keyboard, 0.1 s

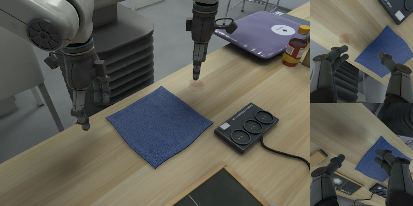R -146 382 388, 0 100 0, 23 0 97, 72, tips 0 -49 146, 12 39 147, -12 39 147. L 116 386 566, 0 100 0, -23 0 -97, 71, tips 0 49 146, 12 -39 147, -12 -39 147. Camera 517, -1 69 73, 100 2 0

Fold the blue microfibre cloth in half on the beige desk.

R> d2 f5 w8 q4 x18 thumb 0 2 0 index 0 -2 0 middle 0 -2 0 L> a9 f4 w3 q4 x18 thumb 0 -2 0 index 0 2 0 middle 0 2 0
